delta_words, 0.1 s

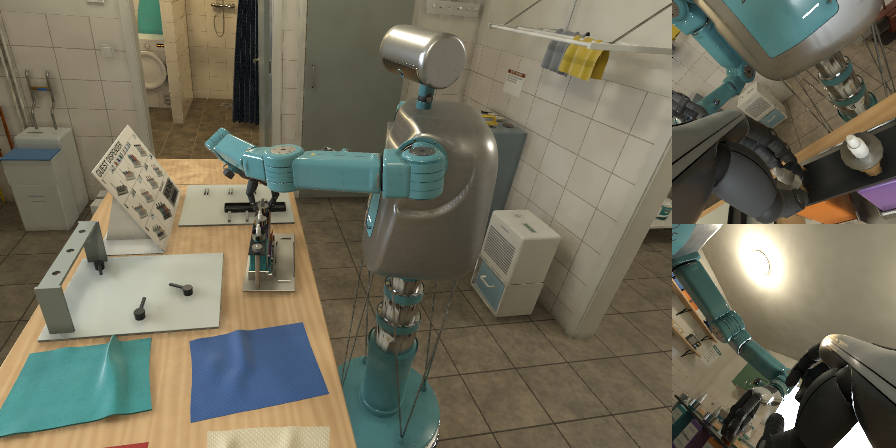R -21 537 1282, -51 37 -78, -21 -93 -31, 22, tips 17 21 106, 17 72 108, 6 44 74. L -175 590 1115, 1 100 1, -92 1 -40, 25, tips 16 -27 124, 24 -67 125, 6 -66 125. Base. Camera 740, 4 49 87, 100 -8 0

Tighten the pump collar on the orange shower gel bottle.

R right 0 tipaway 0 open 1t500500500i500500500m500500500 L right 0 cw 1 close 15t502479494i498512497m500511496 B500500500
